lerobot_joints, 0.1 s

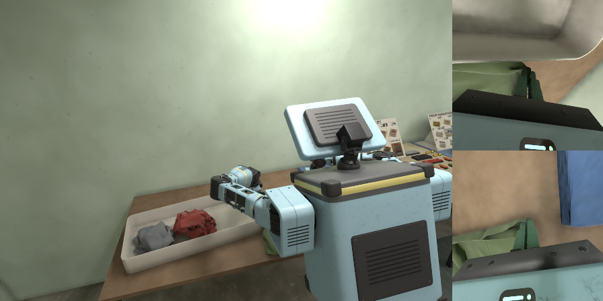R joints 101 35 -93 82 75 -59 -130, 628 -175 92, 33 18 -93, 3 -98 -18, 2. L joints 107 35 -104 85 78 -53 -35, 615 176 84, 33 -18 -93, 94 3 33, 5. Torso joints 455. Base. Camera -498 501 906, 91 -13 -40, -18 -98 -9
{"right_j1.pos": 100.8, "right_j2.pos": 34.7, "right_j3.pos": -93.1, "right_j4.pos": 81.5, "right_j5.pos": 75.2, "right_j6.pos": -59.4, "right_j7.pos": -129.6, "right_grip.pos": 2, "left_j1.pos": 106.6, "left_j2.pos": 35.4, "left_j3.pos": -103.7, "left_j4.pos": 84.9, "left_j5.pos": 78.1, "left_j6.pos": -53.2, "left_j7.pos": -35.1, "left_grip.pos": 4, "t1.pos": 454.6, "forward.pos": 0.0, "left.pos": 0.0, "turn_left.pos": 0.0}

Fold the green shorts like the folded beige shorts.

{"right_j1.pos": 99.4, "right_j2.pos": 30.1, "right_j3.pos": -92.6, "right_j4.pos": 72.0, "right_j5.pos": 77.6, "right_j6.pos": -59.4, "right_j7.pos": -135.3, "right_grip.pos": 0, "left_j1.pos": 104.7, "left_j2.pos": 31.9, "left_j3.pos": -103.0, "left_j4.pos": 77.1, "left_j5.pos": 81.0, "left_j6.pos": -53.5, "left_j7.pos": -40.4, "left_grip.pos": 6, "t1.pos": 454.7, "forward.pos": 0.1, "left.pos": 0.0, "turn_left.pos": 0.0}
